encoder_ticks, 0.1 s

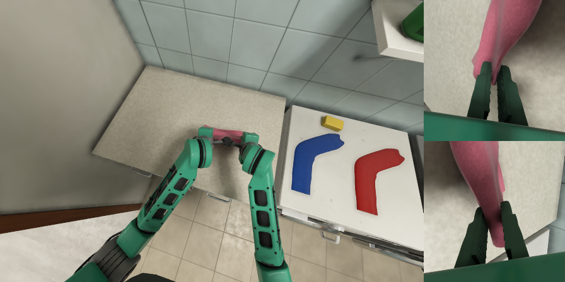R joints -22 -28 57 79 150 87 77, 513 -51 953, 57 14 -81, 80 12 58, 19. L joints -23 -26 47 91 136 95 90, 493 93 954, 58 3 -82, -81 -12 -58, 11. Torso joints 349. Base. Camera 254 15 1546, 35 10 -93, 27 -96 0
1799,1733,2698,2949,3751,3039,2926,19,1787,1748,2581,3084,3601,3129,3074,11,349,0,0,2048

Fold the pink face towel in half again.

1781,1633,2672,3039,3755,2976,2970,11,1740,1667,2548,3157,3579,3073,3158,8,349,0,0,2048
